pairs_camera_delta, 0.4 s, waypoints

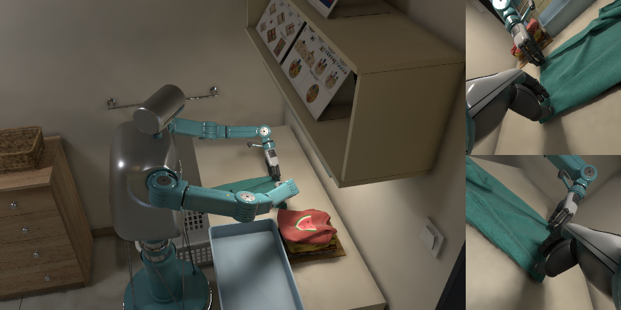R 214 206 1964, 2 71 70, -7 -70 71, 22, tips 15 28 124, 21 65 125, 4 66 125. L 195 103 2107, 6 84 54, -38 -48 79, 20, tips 15 -30 124, 21 -65 125, 4 -65 125. Base. Camera 1378, -3 -80 -60

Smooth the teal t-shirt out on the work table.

R: position x=-1 y=+4 z=+2 rotation rx=+0.1 ry=+0.0 rz=+0.0 grip=+1 thumb thumb_x=+0 thumb_y=-1 thumb_z=+0 index index_x=+0 index_y=+0 index_z=+0 middle middle_x=+0 middle_y=-1 middle_z=+0 | L: position x=+0 y=-2 z=-3 rotation rx=-3.3 ry=+0.8 rz=-1.0 grip=+7 thumb thumb_x=+0 thumb_y=+4 thumb_z=+0 index index_x=+0 index_y=-2 index_z=+0 middle middle_x=+0 middle_y=-3 middle_z=+0
